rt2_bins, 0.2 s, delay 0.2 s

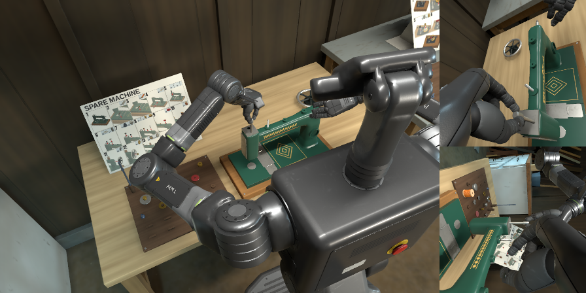R 399 -213 281, 66 32 -68, -27 95 18, 10, tips 15 29 124, 15 64 125, 6 43 75, -10 40 66, -22 39 59. L 455 -4 300, 0 0 -100, -50 86 0, 0, tips 16 -36 124, 16 -57 125, 7 -45 62, -10 -43 56, -22 -42 50. Base. Camera -245 318 1036, 64 -18 -75, -36 -93 -8

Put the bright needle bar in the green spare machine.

0 128 128 128 128 128 128 228 128 128 128 128 128 128 128 128 128 128 128 128 128 128 128 128 128 124 128 128 128 255 128 128 128 128 128 128 128 128 128 128 128 128 128 128 128 128 128 128
